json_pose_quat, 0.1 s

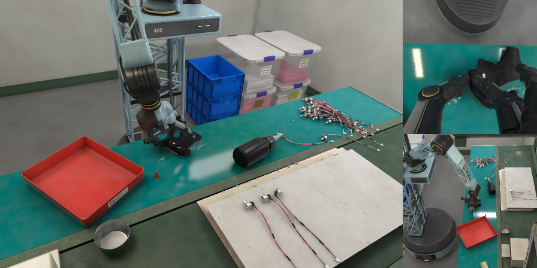R 522 -180 32, -16 24 -96, 5 97 24, 0, tips 0 -12 176, 30 95 176, 0 10 179, -30 95 176. Camera 1224 -439 633, -69 40 -61, 46 88 6
{"arm": {"position": [0.522, -0.180, 0.032], "rotation": [0.080, -0.013, -0.989, -0.120], "gripper": 0.000, "thumb": [0.000, -0.012, 0.176], "index": [0.030, 0.095, 0.176], "middle": [0.000, 0.010, 0.179], "ring": [-0.030, 0.095, 0.176]}}

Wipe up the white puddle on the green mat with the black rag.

{"arm": {"position": [0.524, -0.189, 0.032], "rotation": [0.076, -0.010, -0.991, -0.107], "thumb": [0.000, 0.002, 0.170], "index": [0.030, 0.096, 0.176], "middle": [0.000, -0.012, 0.168], "ring": [-0.030, 0.096, 0.176]}}
